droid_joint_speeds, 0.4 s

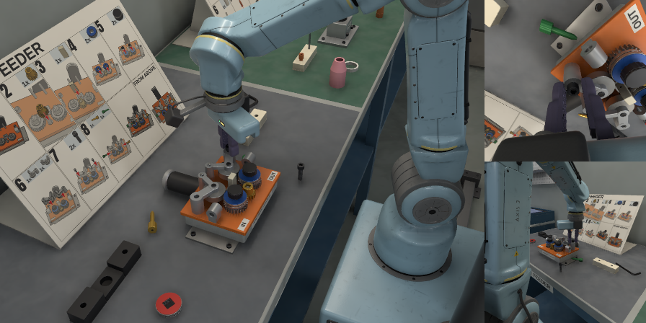R joints -19 5 -2 116 -19 70 119, 413 109 86, 0 0 -100, -86 52 0, 18. Torso joints 356. Camera 63 773 698, 33 -68 -66, -91 -41 -3

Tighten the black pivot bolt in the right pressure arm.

[0.09, 0.01, 0.13, -0.02, -0.02, 0.01, -1.87, 0.75, 0.000]
